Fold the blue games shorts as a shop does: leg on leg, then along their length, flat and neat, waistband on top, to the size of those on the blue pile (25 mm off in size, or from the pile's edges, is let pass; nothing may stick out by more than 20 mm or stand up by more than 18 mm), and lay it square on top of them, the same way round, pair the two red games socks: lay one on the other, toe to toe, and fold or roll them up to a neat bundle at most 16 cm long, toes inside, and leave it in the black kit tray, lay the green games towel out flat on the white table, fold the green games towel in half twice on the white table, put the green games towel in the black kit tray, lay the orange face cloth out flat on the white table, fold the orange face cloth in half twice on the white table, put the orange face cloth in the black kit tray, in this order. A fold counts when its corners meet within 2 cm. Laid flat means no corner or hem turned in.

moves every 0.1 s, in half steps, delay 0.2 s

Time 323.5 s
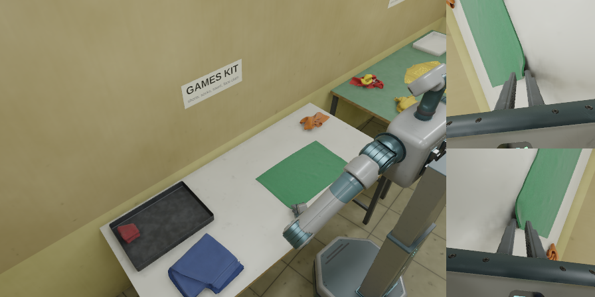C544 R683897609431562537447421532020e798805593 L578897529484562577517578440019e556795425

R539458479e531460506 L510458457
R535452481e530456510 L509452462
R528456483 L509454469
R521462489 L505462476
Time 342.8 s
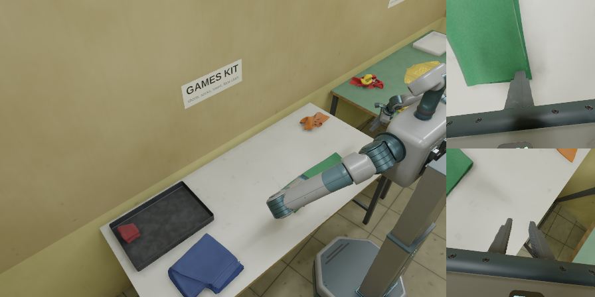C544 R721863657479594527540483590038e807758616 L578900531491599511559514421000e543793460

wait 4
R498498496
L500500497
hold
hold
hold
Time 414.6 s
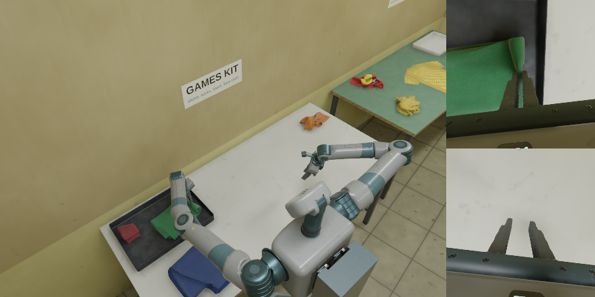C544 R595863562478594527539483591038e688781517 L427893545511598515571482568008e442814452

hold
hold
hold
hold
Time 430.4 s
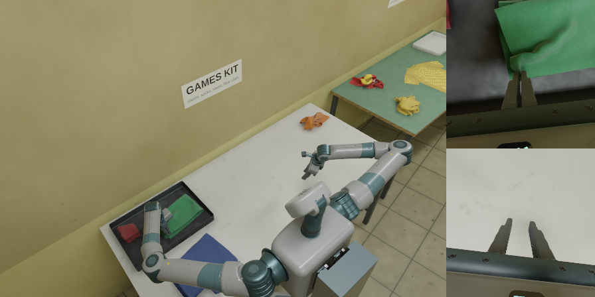C544 R595863562478594527539483591038e688780517 L399895495510599510572486568004e412815405

L500500497
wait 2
L498498496500500500520
hold
L495494493
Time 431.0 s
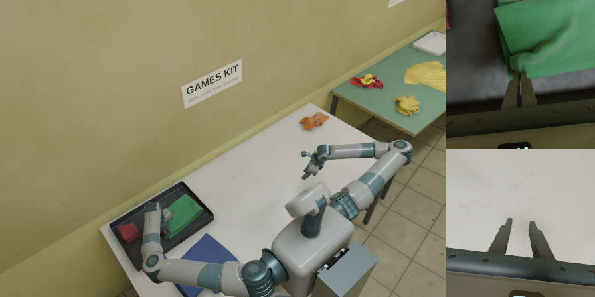C544 R595863562478594527539483591038e688780517 L399895495510599510572486568004e412815405

L493490492e498490503
L493486492
L493482492
L495480493
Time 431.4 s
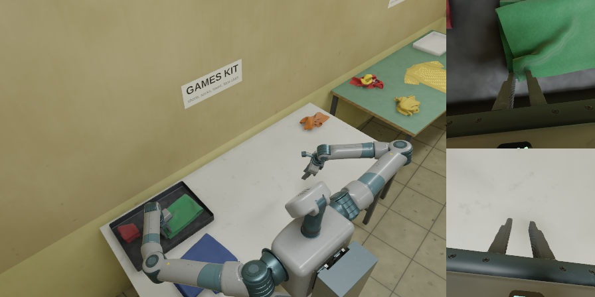C544 R595863562478594527539483591038e688780517 L399895494510599510572486568024e412814405

L495476493
L495476493501500498500
L495476493504500495500
L497478495505500494500
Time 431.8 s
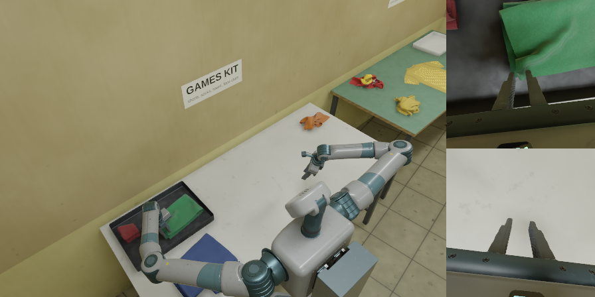C544 R595863562478594527539483591038e688780517 L398892493510599510572486568024e411812404

L495478496505500494500
L497480498504500495500
L497482498505500497500
L498486499
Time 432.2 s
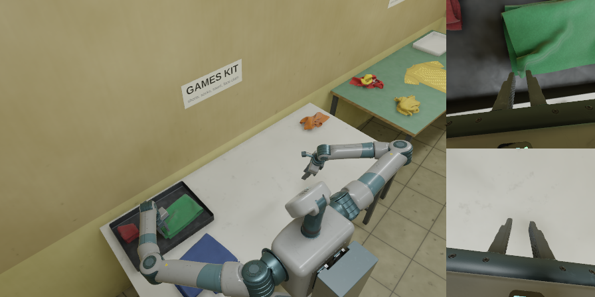C544 R595863562478594527539483591038e688780517 L397888493513598513572482567024e410811402

L500490497502500497500
hold
L500496497
hold
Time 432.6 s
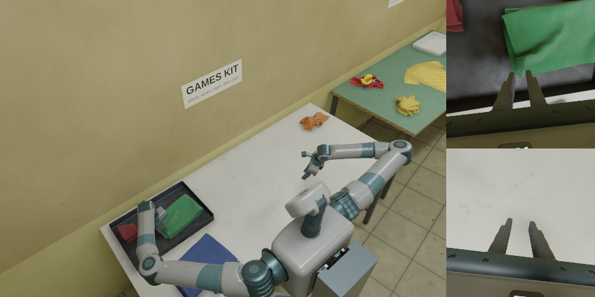C544 R595863562478594527539483591038e688780517 L396886493515598514571479567024e410811401

hold
L500498497503500500514
L498500496
L495504493505500497500
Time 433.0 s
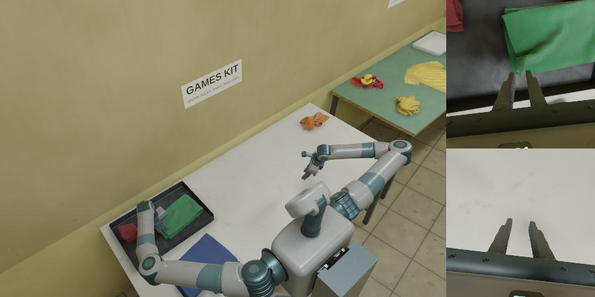C544 R595863562478594527539483591038e688780517 L396886493515598514571479567025e410811401

L492508491506500492500
L490512490510500490500
L491514493511500489500
L492516494511500489500
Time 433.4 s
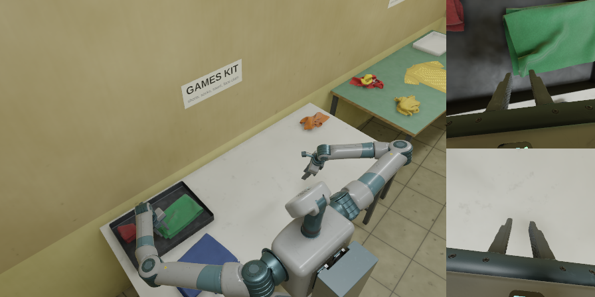C544 R595863562478594527539483591038e688780517 L395887492518597517571475566038e410812400

L497516495511500489500
L497518495511500489500
L498518496511500489500
L498518499511500489500
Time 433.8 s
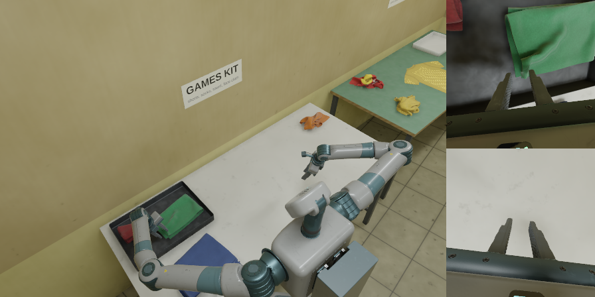C544 R595863562478594527539483591038e688780517 L394890491524594523569466564038e410814397

L501518498511500489500
L503520500511500489500
L503520502513500490500
L506522502511498489500
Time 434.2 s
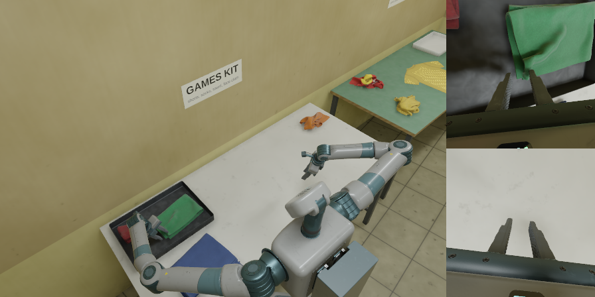C544 R595863562478594527539483591038e688780517 L394893491531591529566458562038e411818396

L508522506511498489500
L513516510509500492500
L517508514507500495500
L516502512
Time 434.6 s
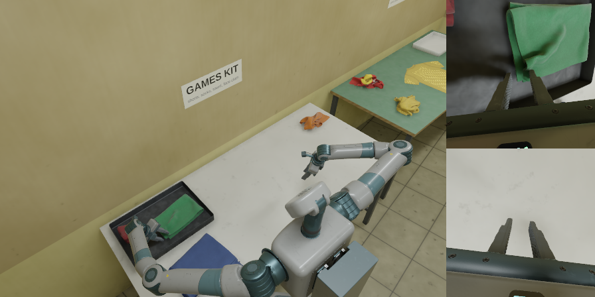C544 R595863562478594527539483591038e688780517 L395897493537586536562448559038e413823396

L513500510501500498500
L509498505
hold
hold
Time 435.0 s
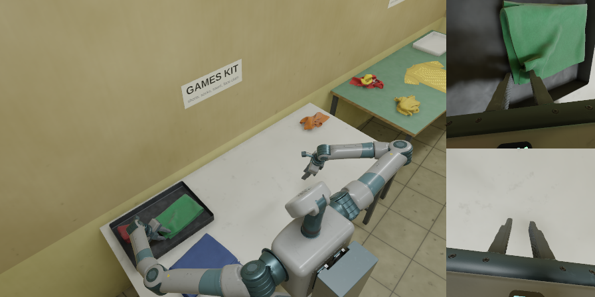C544 R595863562478594527539483591038e688780517 L398898495538585537562447558038e413824397

hold
L500498497
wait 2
L501498498
L503498500
L506498499
L507498498
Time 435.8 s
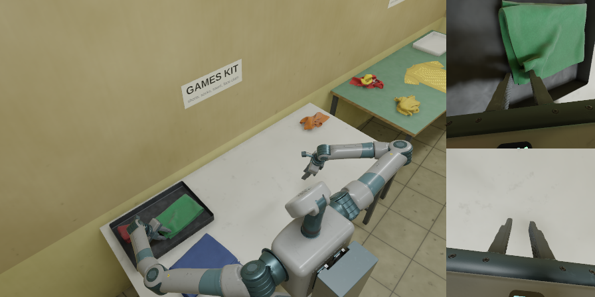C544 R595863562478594527539483591038e688780517 L398898495538585537562447558038e413824397

L507498498
L508498499e499494502
L508498499
L508498499
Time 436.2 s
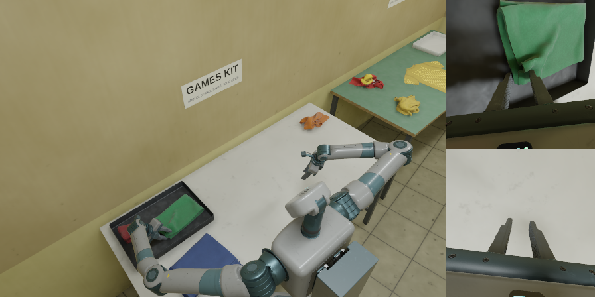C544 R595863562478594527539483591038e688780517 L399898495538585537562447558038e413824396

L508498499
L508498499
hold
L504498498
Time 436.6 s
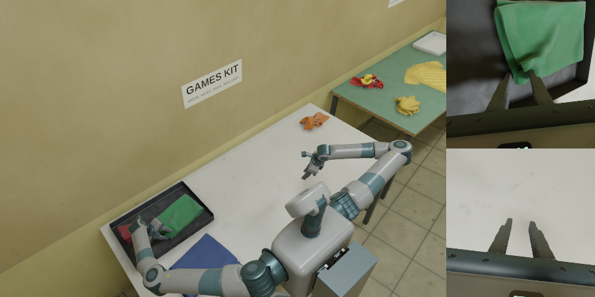C544 R595863562478594527539483591038e688780517 L400898495538585537562447558038e413823396

hold
hold
L503496500500500500497
L503494500500500500508
L504492501500500500497
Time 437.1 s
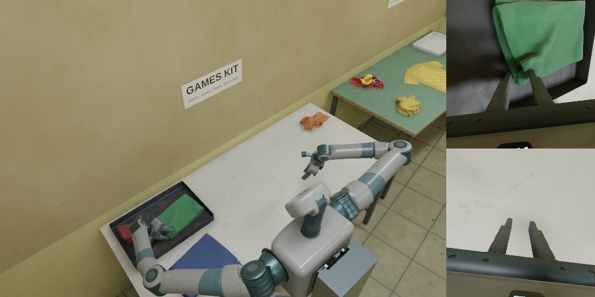C544 R595863562478594527539483591038e688780517 L400898495538585537562447558038e413823396

L504492501
L504492501500500500497
hold
L503496500502500501497
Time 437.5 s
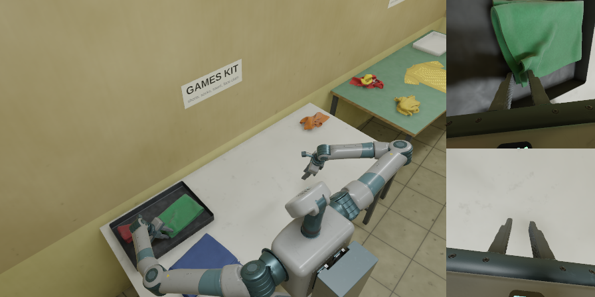C544 R595863562478594527539483591038e688780517 L401897496538585537562447558030e413823396

L503496500
L504496501500500500497
L504494501
L504496501500500500497
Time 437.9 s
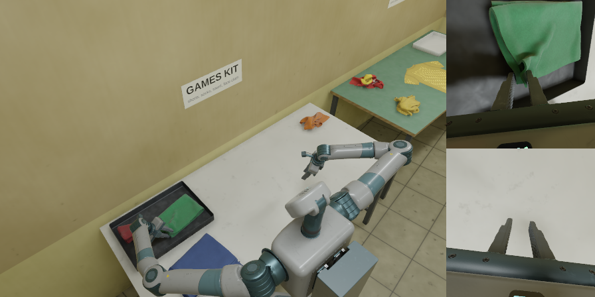C544 R595863562478594527539483591038e688780517 L401896496538585537562447558024e413823395

L503496502
L504496501500500500497
L504494501
L504494501500500500497
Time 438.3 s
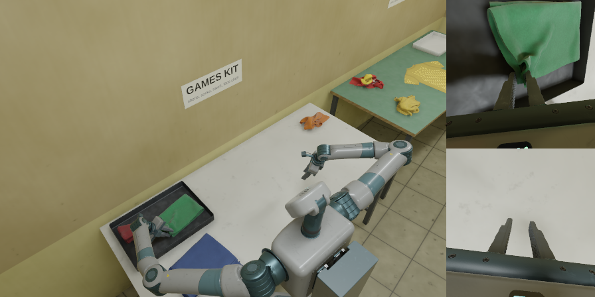C544 R595863562478594527539483591038e688780517 L402896497538585537562447558018e413823396

hold
L504496501500500500497
hold
L503496500501500498497
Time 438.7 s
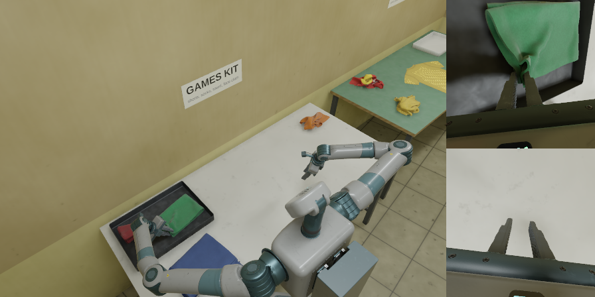C544 R595863562478594527539483591038e688780517 L403895497538585537562447558014e413823396

hold
hold
hold
hold
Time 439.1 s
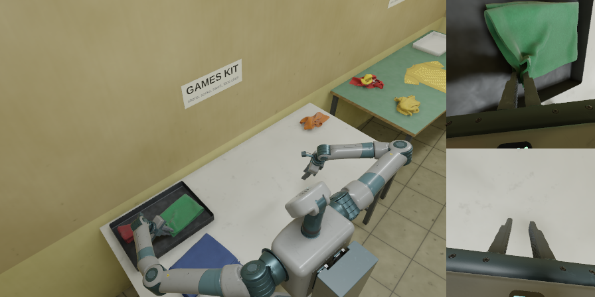C544 R595863562478594527539483591038e688780517 L403895497538585537562447558012e413823396

L501496498500500500497
L500494497
L498490496
L497484495
L498480496
L498476496
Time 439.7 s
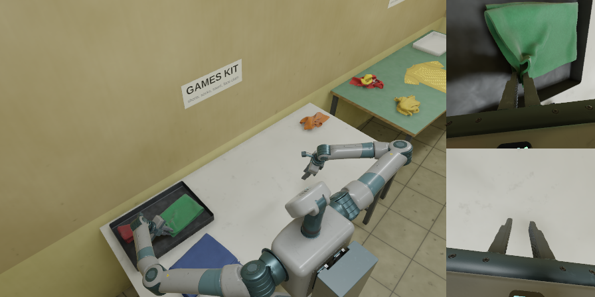C544 R595863562478594527539483591038e688780517 L403894497539585537562447558012e412822396

L500476497
L500474497
L502474497
L504474495
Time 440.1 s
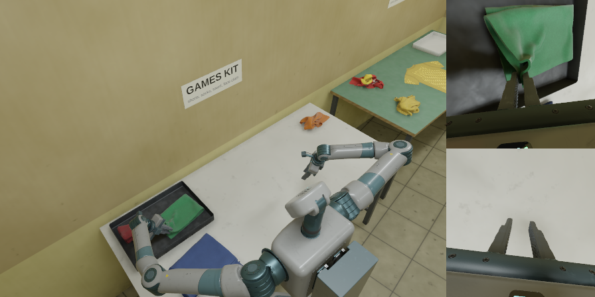C544 R595863562478594527539483591038e688780517 L402891497538585537562447558012e412821395

L505474497
L505476497
L508478496
L512482494
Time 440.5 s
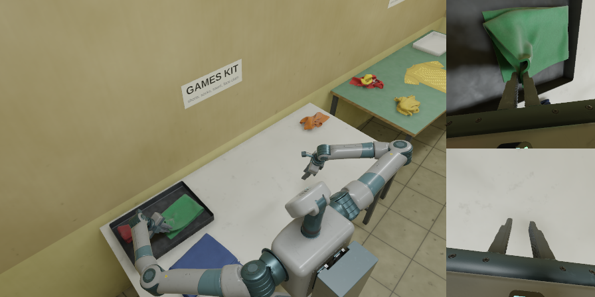C544 R595863562478594527539483591038e688780517 L403887497538585537562447558012e411819394

L513484493
L515488491
L512490491
L511494493
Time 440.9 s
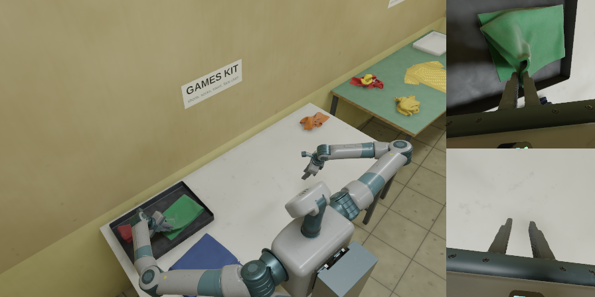C544 R595863562478594527539483591038e688780517 L405884496538585537562447558012e410818392

hold
hold
hold
hold
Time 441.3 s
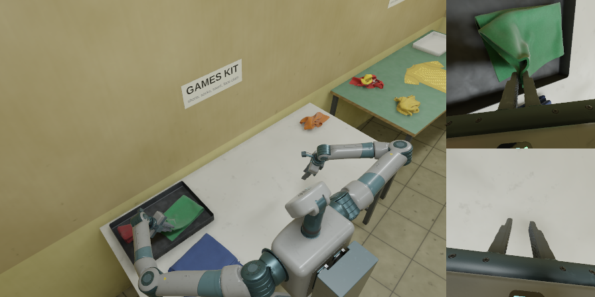C544 R595863562478594527539483591038e688780517 L406883495538585537562447558012e410818391

hold
L502502497502498501500
L504508495
L505516494503494500500
L503520492504492498500
L503524492504492498500
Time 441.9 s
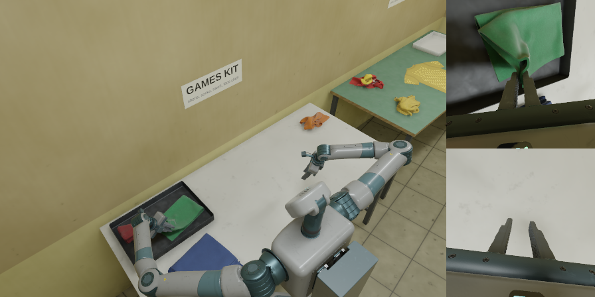C544 R595863562478594527539483591038e688780517 L407885495538584538561446558012e410819389

L503524492504492498497
L506526492502492497500
L506526492504492495500e503512490
L506526492504494495500
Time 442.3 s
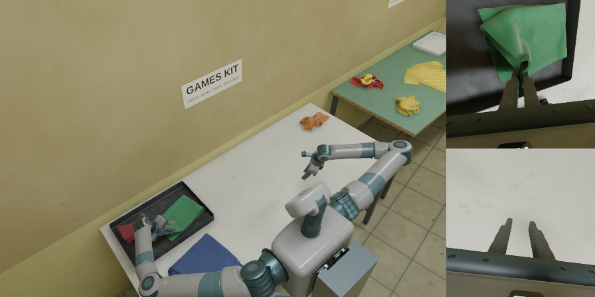C544 R595863562478594527539483591038e688780517 L407889494537583542557444560011e411822386

L505526491504496495500
L503522492501496496500
L502516494
L502510497501498498500
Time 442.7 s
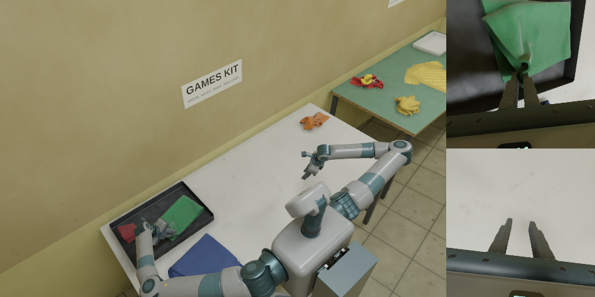C544 R595863562478594527539483591038e688780517 L408893493538582544554442561011e411823385

hold
L502500497501500498500
L501498498
hold
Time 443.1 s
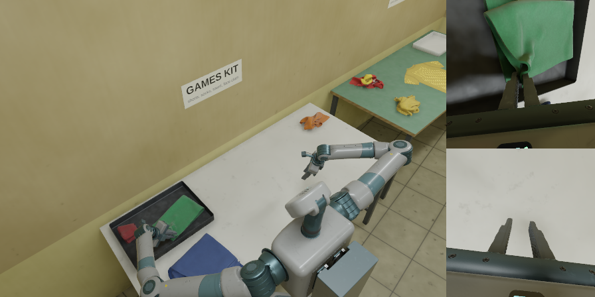C544 R595863562478594527539483591038e688780517 L408895493538581545553441561011e412825384

hold
L501498498500500500519
hold
hold
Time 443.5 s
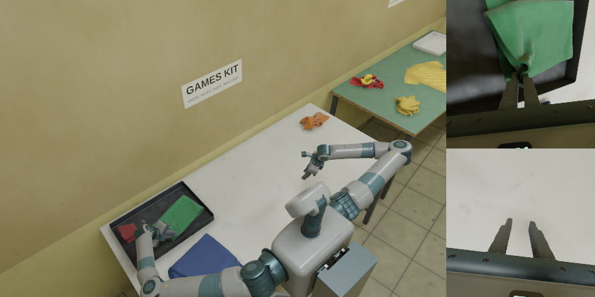C544 R595863562478594527539483591038e688780517 L408895493539581545553441561011e412825384

hold
L500496497
L500494497
L498492496
L498492493
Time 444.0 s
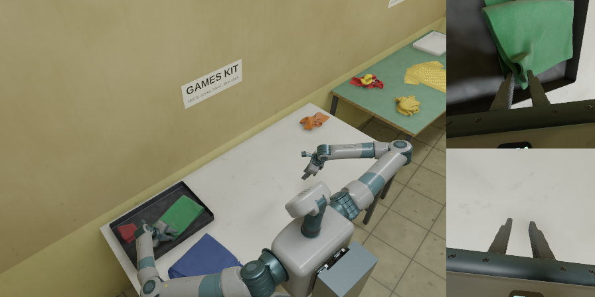C544 R595863562478594527539483591038e688780517 L408895493539581544553441561030e412825384

L496492492
L494492488
L491490485
L486490482
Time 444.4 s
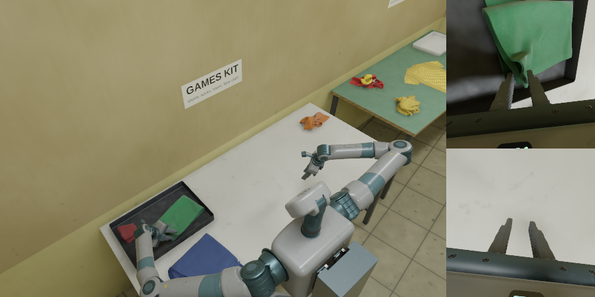C544 R595863562478594527539483591038e688780517 L408894492539581545553441561030e411824383

L485490480
L484488482
L485484483
L484476485
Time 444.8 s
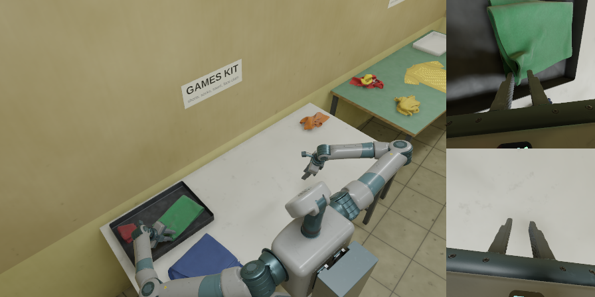C544 R595863562478594527539483591038e688780517 L405893490539581545553441561030e411823381

L482472484
L483470486
L484470488
L487474490
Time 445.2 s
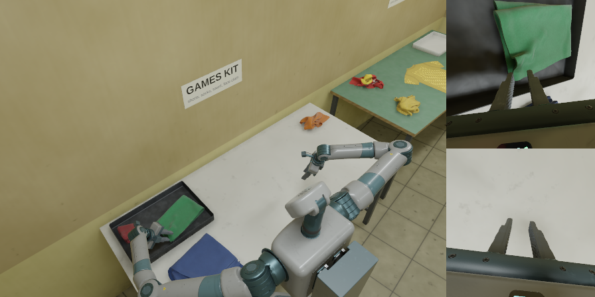C544 R595863562478594527539483591038e688780517 L402889487539581544553441561030e410821379

L492482494
L497490495
L500494497
hold
